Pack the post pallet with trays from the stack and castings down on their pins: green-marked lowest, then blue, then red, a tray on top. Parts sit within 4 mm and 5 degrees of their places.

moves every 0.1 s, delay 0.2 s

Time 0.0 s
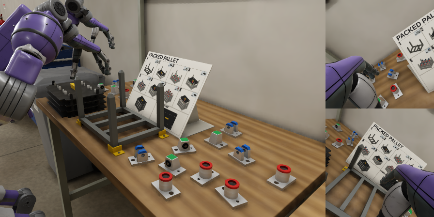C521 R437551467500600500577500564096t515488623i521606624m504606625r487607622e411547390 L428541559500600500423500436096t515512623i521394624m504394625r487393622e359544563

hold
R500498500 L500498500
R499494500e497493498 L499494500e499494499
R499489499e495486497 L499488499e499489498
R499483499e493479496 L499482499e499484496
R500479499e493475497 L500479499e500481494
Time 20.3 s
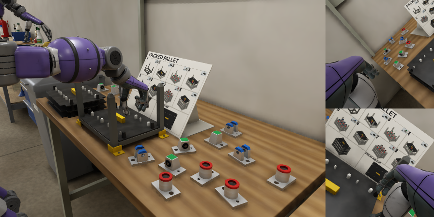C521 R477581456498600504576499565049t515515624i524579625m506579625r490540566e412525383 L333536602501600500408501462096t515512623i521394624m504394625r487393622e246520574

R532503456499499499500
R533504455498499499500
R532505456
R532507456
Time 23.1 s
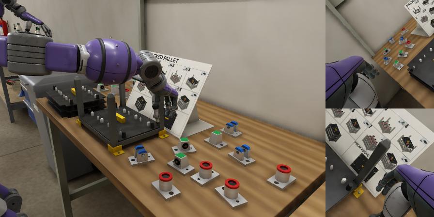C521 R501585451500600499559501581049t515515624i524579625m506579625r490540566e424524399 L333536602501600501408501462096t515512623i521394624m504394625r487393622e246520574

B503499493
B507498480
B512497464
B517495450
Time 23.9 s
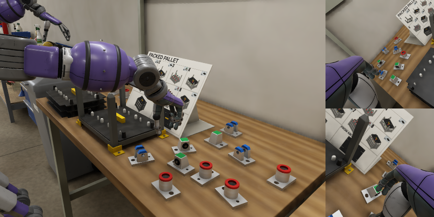C521 R504585424500600499571501570049t515515624i524579625m506579625r490540566e420524387 L362536601501600500403501477096t515512623i521394624m504394625r487393622e268520585

B526492424
B525492427
B522493436
B519495445
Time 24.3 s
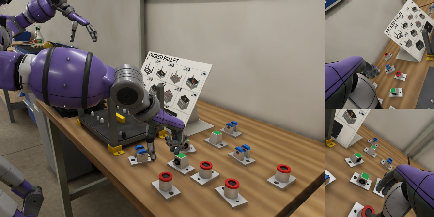C521 R500585388499600500585501553049t515515624i524579625m506579625r490540566e411524370 L401536591501600500400501499096t515512623i521394624m504394625r487393622e306520597

B514496459
B509497472
B504499488
hold
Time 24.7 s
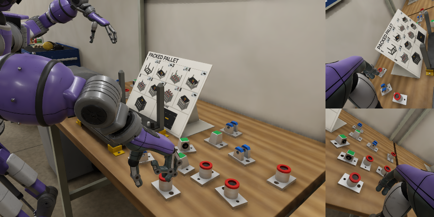C521 R494585365499600500592501540049t515515624i524579625m506579625r490540566e401524359 L426536580501600500401501514096t515512623i521394624m504394625r487393622e335520600

hold
hold
hold
hold
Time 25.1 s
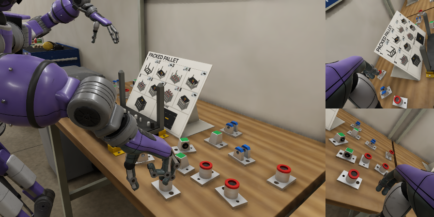C521 R493585363499600500592501539049t515515624i524579625m506579625r490540566e400524358 L427536580501600500401501515096t515512623i521394624m504394625r487393622e338520600

R506502515500497500500
R511504531500495500500
R516506543500493500500
R518507547500492500500
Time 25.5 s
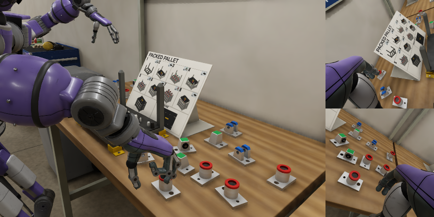C521 R495585367499600500591501542049t515515624i524579625m506579625r490540566e401524358 L427536579501600500401501515096t515512623i521394624m504394625r487393622e338520600

R519508549500491500500
R519508549500491499500e526500520
R519507550500491499500
R519506549500492499500
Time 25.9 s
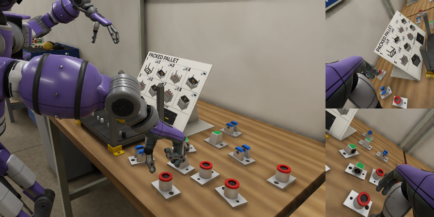C521 R502588386499600500586501552049t515515624i524579625m506579625r490540566e410525364 L427536579501600500401501515096t515512623i521394624m504394625r487393622e338520600

R518507547500492500500
R516507543500492500500
R513505535501494500500
R510504526501496500500
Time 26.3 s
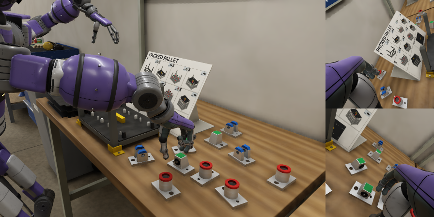C521 R510591406500600499579501562049t515515624i524579625m506579625r490540566e421526374 L427536579501600500401501515096t515512623i521394624m504394625r487393622e338520600

R506502514500497499500
hold
hold
hold
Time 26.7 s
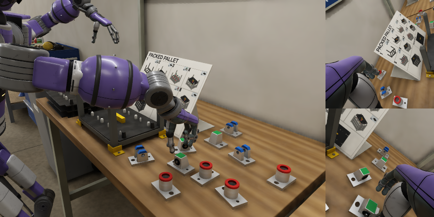C521 R513593416500600500575500566049t515515624i524579625m506579625r490540566e427528382 L427536579501600500401501515096t515512623i521394624m504394625r487393622e338520600

R502511501e503502504
R503522502
R503526502
R502523501
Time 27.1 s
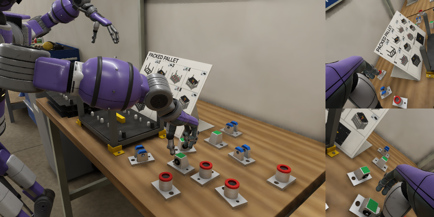C521 R514596416500600500575500566049t515515624i524579625m506579625r490540566e427528382 L427536579501600500401501515096t515512623i521394624m504394625r487393622e338520600

R500518500
R500511500
R500505499
hold
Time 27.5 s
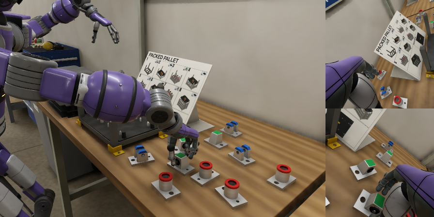C521 R514604416500600500575500566049t515515624i524579625m506579625r490540566e429534385 L427536579501600500401501515096t515512623i521394624m504394625r487393622e338520600

R500500500
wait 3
Rt500506500i500494500m500495500
Rt500511500i500489500m500489500
Rt500512500i500488500m500488500
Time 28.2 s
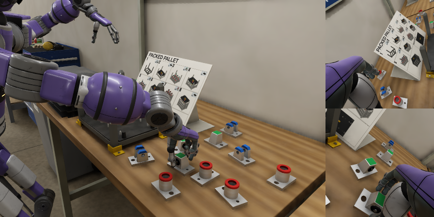C521 R514605416500600500575500566049t515515624i524579625m506579625r490540566e429535386 L427536579501600500401501515096t515512623i521394624m504394625r487393622e338520600

Rt500503500i500499500m500496500
Rt500508499i499497499m500499499r500500499
Rt502524493i498490497m500492496r500500497
Rt504537485i498482494m499485493
Rt504535486m499484494r500500497
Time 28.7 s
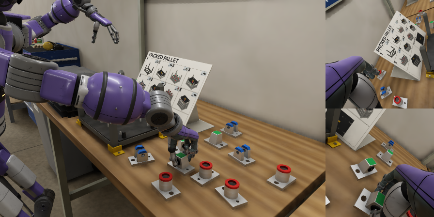C521 R514605416500600500575500566034t515522624i524571625m506571625r490540566e429535386 L427536579501600500401501515096t515512623i521394624m504394625r487393622e338520600

Rt504536485i498478494m499481493r500500497
hold
R499494500t504536485r500500497
R498483501i497479493r500500497
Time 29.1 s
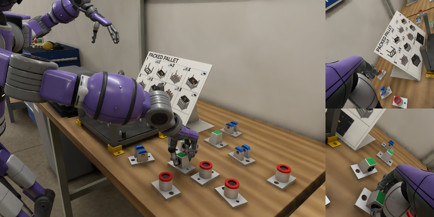C521 R514605416500600500575500566029t515526624i524570625m506570624r490540562e429535385 L427536579501600500401501515096t515512623i521394624m504394625r487393622e338520600

R494469506
R485460515500501500500t504535486i497481494m500483493r500501497e490470483
R475461523t504534487m500484494e486466480
R467470530t503533487i497482494
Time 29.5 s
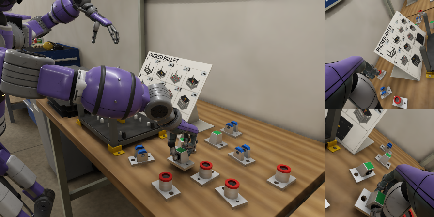C521 R513599417500600500575500566029t515525624i524569625m506569625r490540559e428531383 L427536579501600500401501515096t515512623i521394624m504394625r487393622e338520600

R461481535t503532488r500501499
R459486537t503531488m499485494
R458489538
R458491539501501501500e495485497
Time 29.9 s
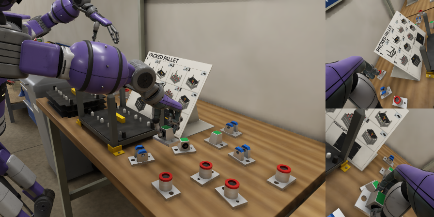C521 R501586428501600499576500566029t515525624i523569625m506569625r490542556e422519375 L427536579501600500401501515096t515512623i521394624m504394625r487393622e338520600

R458493539e499485502
R458494539500501501500
R458493539
R458495538
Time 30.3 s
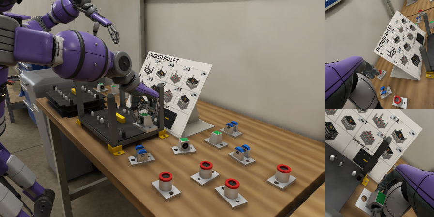C521 R483582444501600500576500565029t515525624i523569625m506569625r490542556e419513373 L427536579501600500401501515096t515512623i521394624m504394625r487393622e338521600

R458495539
R457495539
R459495538500501500500e516494523
R459496538e518492527
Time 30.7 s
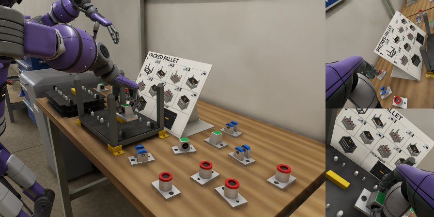C521 R466580460501600499576500565029t515525624i523569625m506569625r490542556e421510377 L427536579501600500401501515096t515512623i521394624m504394625r487393622e338520600

R457497539e520493532
R457499539501500501500e521498539
R459505538e522502543
R463511534500501501500e521508546
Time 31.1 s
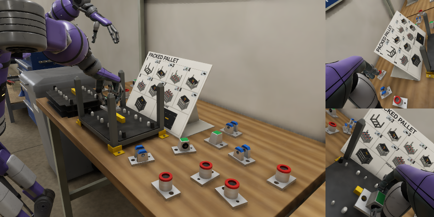C521 R449578476501600499577499564029t515525624i523569625m506569625r490542556e429508388 L427536579501600500401501515096t515512623i521394624m504394625r487393622e338520600

R471516526e516511541
R481522516e511516528
R493519507e506514512
R498510501e502508504
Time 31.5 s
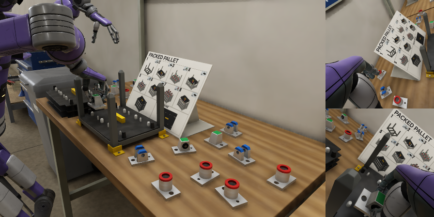C521 R433583490500600500578500563029t515525624i523569625m506569625r490542556e437511406 L427536579501600500401501515096t515512623i521394624m504394625r487393622e339521600

Re500502501
hold
hold
R500505499501500499500
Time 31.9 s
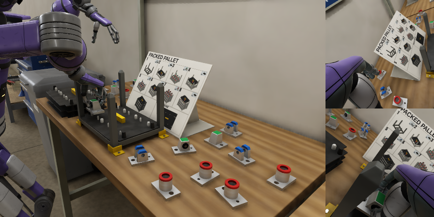C521 R431588492500600500578500563029t515525624i523569625m506569625r490542556e439514409 L427536579501600500401501515096t515512623i521394624m504394625r487393622e338520600

R499511499502500498500
R498514499
R499512500500500499500
R500511500
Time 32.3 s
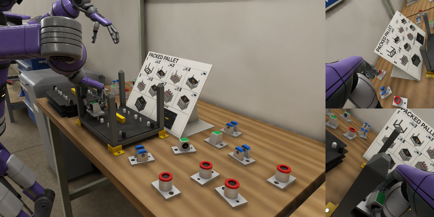C521 R431591492502600501578498563029t515525624i523569625m506569625r490542556e439517409 L427536579501600500401501515096t515512623i521394624m504394625r487393622e338520600

R500510500e501506503
R500506500e500503502
Re500501501
Rt503535486m500484494r500501500
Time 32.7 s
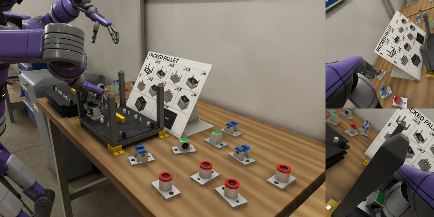C521 R431595492502600501578498563029t515525624i523569625m506569625r490542556e439521410 L427536579501600500401501515096t515512623i521394624m504394625r487393622e338521600

Rt503536485i498481494m500483494
Rt504537485
Lr500502500
Li501500500m501500500r500520501
Li502500500r501552487
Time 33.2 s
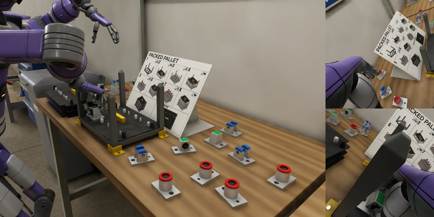C521 R431595492502600501578497563029t515525624i523569625m506569625r490543556e439521410 L427536579501600500401501515096t515512623i521394624m504394625r487393622e338520600

Lm502500500r502563457
Li502500500r502543447
Lr502515460
R500501500 Lr501502486
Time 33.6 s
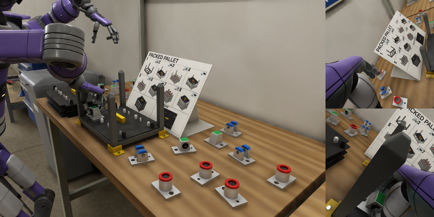C521 R431595492502600501578497563029t515525624i523569625m506569625r490543556e439521410 L427536579501600500401501515096t515512623i523394624m505394625r489455596e338520600

Lr500500494
R500502500t503529490i499485496m499487495 L501502502500499500500t500498501i500506501m500503500
R500501500t501510498i500495499m500495499 L507512512500496500500t500492501i500511501m500508500
Rt500499500i500501500m500501500 L513523524500492500500t500489501i500514501m500512500
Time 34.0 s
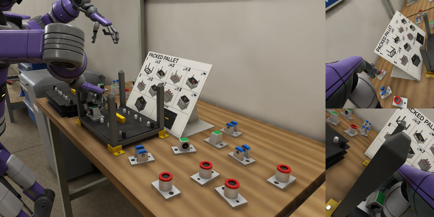C521 R431595492502600501578497563029t515525624i523569625m506569625r490543556e439521410 L427536579501600500401501515096t515512623i524395624m506394625r490460568e338520600

R500500500t500499500 L518533533500488500500t500488501i500512500m500512500
R500498500t500499500i499502500m500502500 L520536537500487500500t500488500i500511500m500512500
R500490499t500498500i500502500m500502500 L522538539500486500500t500488500i500511500m500512500
R502479497t500494500i500506500m500506500r500499501e497482494 L522539540500486500500t500488500i500504500m500512500
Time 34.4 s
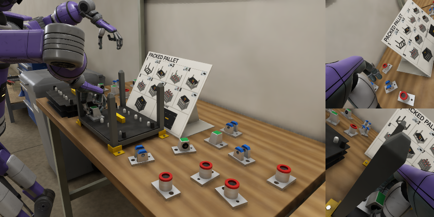C521 R431595492502600501578498563033t515522624i523571625m506571625r490543556e439521410 L433546590500600500400500502076t515500624i524411626m506407625r490460566e338521600

R505466492500501500500t500493500i500506500m500506500r500499505e493471487 L522538538501486500500t500495500i500504500m500505500
R508459485500502500500t500495500i500504500m500504500r500497506e488466477 L521538538501486500500t500496500i500503500m500505500
R514458475500503500500t500498500r500498507 L522538539501486500500t500501500i500500499m500501500
R518462467500503501500r500499505 L522539539501486500500t500491499i500504499m500506499r500500499
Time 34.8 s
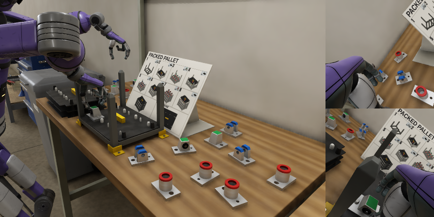C521 R432585489503600501578497562045t515517624i523577625m506577625r490542559e438514407 L442561606500600500402500482055t515488624i524418626m506419625r490460566e343523600

R521469462500503501500t500501500r500500504 L522538538501486499500t500499500i500501500m500501500r501500500
R522472458500503501500 L522539539501486499500t500492499i500505500m500504499
R522476457499503501500e465494452 L521537538501487500500t500502500i500500501m500498500r500500501
R521477456499503500500e464499458 L520535535500487500500i500499500
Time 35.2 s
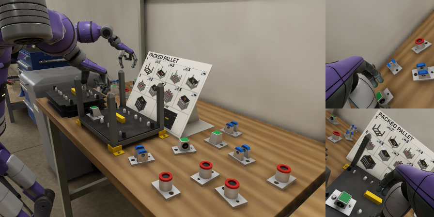C521 R440570475502600501581498559046t515516624i523577625m506577625r490540565e429504389 L450577622500600500407500463047t515484624i524422625m506422625r490460566e353529600

R520479455500503500500e462504460 L517528528501489499500
R519480452500504501500 L513522521501492499500
R516480452 L507511511501496500500
R514480453499503500500
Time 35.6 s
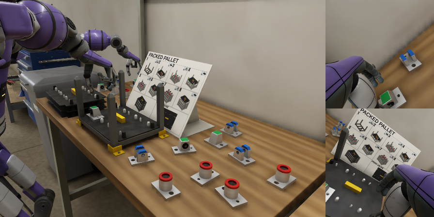C521 R448561457501600501583498555045t515517624i523577625m506577625r490540566e413504370 L458591635500600499414499449049t515485624i524421625m506421625r490460566e366535597

R511480452499503500500
R509480451499503500500
R506480449499503501500
R504481450499503501500
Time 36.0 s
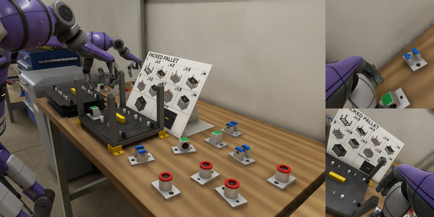C521 R454552437501600501586499552045t515517624i523577625m506577625r490540566e398511358 L459592637499600500415499447049t515485624i524421625m506421625r490460566e370537596

R503480449499503501500
R502481451499503500500
R502481452500503500500
R501483456500503501500
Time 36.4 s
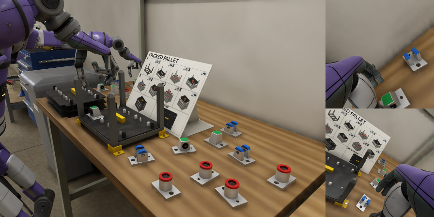C521 R455544416500600501588499548045t515517624i523577625m506577625r490540566e386518352 L459592637499600500415499447049t515485624i524421625m506421625r490460566e370537596

R500486463499503501500
R500490474
R501494486
hold
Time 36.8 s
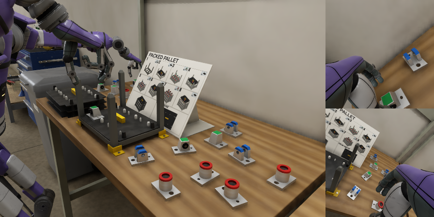C521 R455537399500600501590500545045t515517624i523577625m506577625r490540566e379522350 L459592637499600500415499447049t515485624i524421625m506421625r490460566e370537596

hold
hold
hold
L500512503500500499500
L500523504
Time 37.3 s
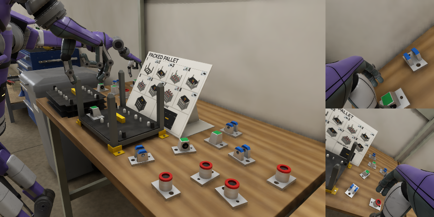C521 R456536396500600500590500544045t515517624i523577625m506577625r490540566e379523350 L459592637499600500415499447049t515485624i524421625m506421625r490460566e370537596

L499528503
R500500500 L500523501
L500518500
L500511500
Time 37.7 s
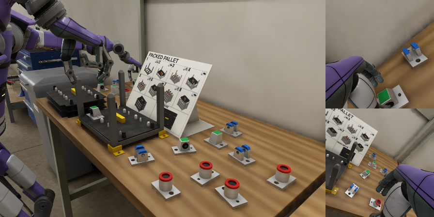C521 R456537396500600500590500544045t515517624i523577625m506577625r490540566e379523350 L459599638500600500415500447049t515485624i524421625m506421625r490460566e371540595

hold
hold
L500500500
hold
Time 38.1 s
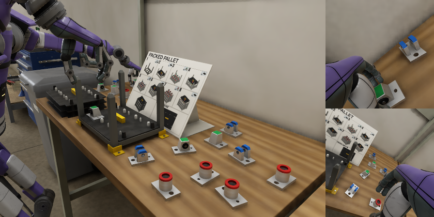C521 R455537396500600500590500544045t515517624i523577625m506577625r490540566e379523350 L459605638500600500415500447049t515485624i524421625m506421625r490460566e372542595

Lt500497500i500503500m500502500
Lt500491500i500508500m500508500
Lt500488500i500512500m500511500
Lt500489500i500511500m500511500
Lt500498500i500499500m500499500r500500499
Lt501485496i499505498m500504498r500500497
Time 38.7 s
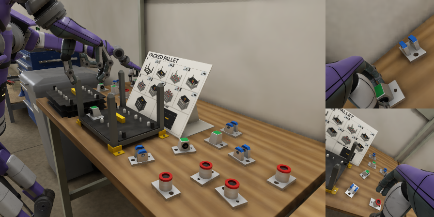C521 R455537396500600500590500544045t515517624i523577625m506577625r490540566e379523350 L459605638500600500415500447033t515478624i524430625m506429625r490460566e372542595

Lt503470489i498512496m500511495
Lt504464485i498518494m500516493r500500497
Lt504467487r500500497
Lt504465486i498522494m499520493
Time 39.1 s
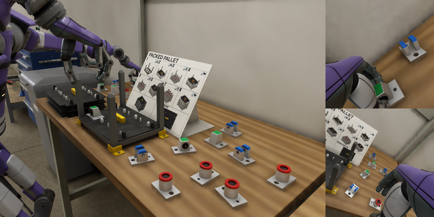C521 R455537396500600500590500544045t515517624i523577625m506577625r490540566e379523350 L459605638500600500415500447030t515474624i524429625m506429625r490460564e372542595

L501498500r500500497
L501488500t504464485i497521494r500499497
L500474499e494486505
L500457497t504464485m499518493r500499497
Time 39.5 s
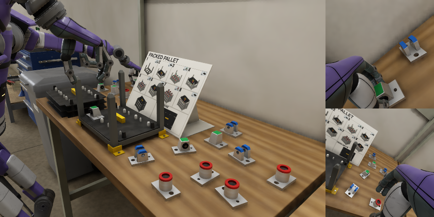C521 R455537396500600500590500544045t515517624i523577625m506577625r490540566e379523350 L459604638500600500415500447029t515474624i525431625m507430625r490459560e372542595

L499448493500499500500t504465486i498519494m499517493
L500444488
L500446482500499500500t504466486r500499499
L500451473500499500500
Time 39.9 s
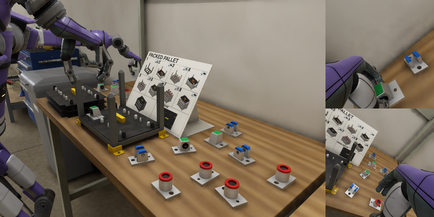C521 R455536396500600500590500544045t515517624i523577625m506577625r490540566e379523350 L459587636500600500416501446029t515474624i524430625m506430625r490458557e369535597

L500454464500499500500t503467487i498518494r500499499
L500462456
L500468451499499500500
L500476447e501493500
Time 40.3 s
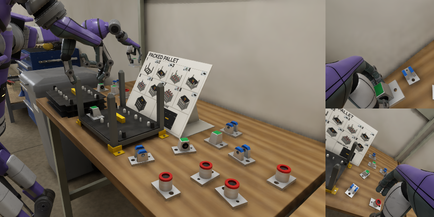C521 R455536396500600500590500544045t515517624i523577625m506577625r490540566e379523350 L459567624501600501416501445029t515474624i524431625m506430625r490457556e365530598

L501480445e506494499
L501484444500499501500e509496498
L501487442
L501488441
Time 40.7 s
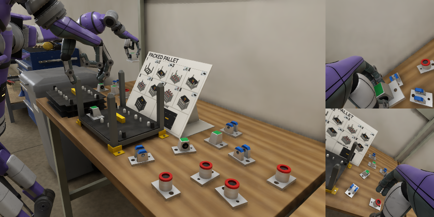C521 R455537396500600500590500544045t515517624i523577625m506577625r490540566e379523350 L459557603501600501417501444029t515474624i524431625m506430625r490457556e364527599

L500491442499499501500
L500492442
L501492441
L501493442e533497486
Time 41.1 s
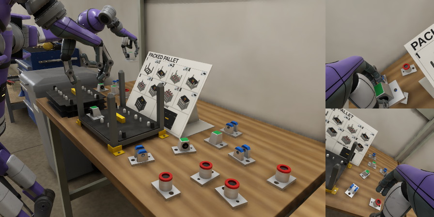C521 R455537396500600500590500544045t515517624i523577625m506577625r490540566e379523350 L459553579500600501418501443029t515474624i524431625m506430625r490457556e372527597

L500493442500499500500e534495484
L500493443e536495480
L500493442e537491477
L500494441499499501500e536482475
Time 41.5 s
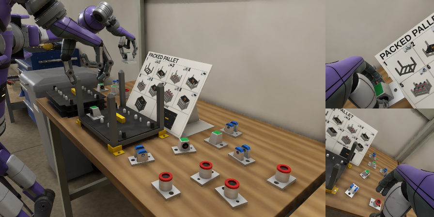C521 R456537396500600500590500544045t515517624i523577625m506577625r490540566e379523350 L459550555501600501419501442029t515474624i524431625m506430625r490457556e385526591

L500495442e533473473
L500493442t505467487e530465469
L500494442500500500500e528461464
L500495441500499500500e526461460
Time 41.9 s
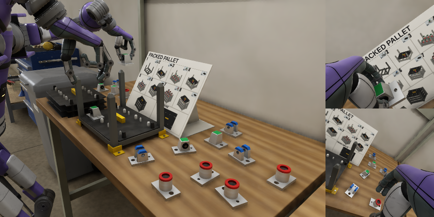C521 R456536396500600500590500544045t515517624i523577625m506577625r490540566e379523350 L459548531500600500419500441029t515474624i524431625m506430625r490457556e399519581

L500497442e523463456
L500496442e519461452
Re499499500 L499499442499499500500e514462448
L499501442e512469445
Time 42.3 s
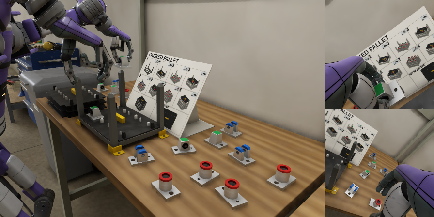C521 R456536396500600500590500544045t515517624i523577625m506577625r490540566e379523350 L459546507500600501420501440029t516475624i524431625m506431625r490457556e411504564

L500506442500499500500e514487446
L500510445e515502449
L500516445e514509449
L500526450499499500500
